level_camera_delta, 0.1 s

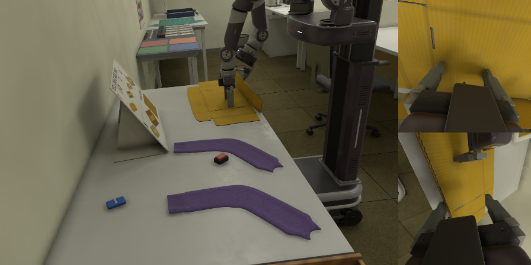R 140 462 1535, -58 81 -7, -81 -58 -10, 94. L 97 541 1385, 0 100 0, -6 0 100, 94. Base. Camera 556, -4 45 89, 100 8 0

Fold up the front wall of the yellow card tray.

R500504500501500496500 L501483498500501500501 B500500500
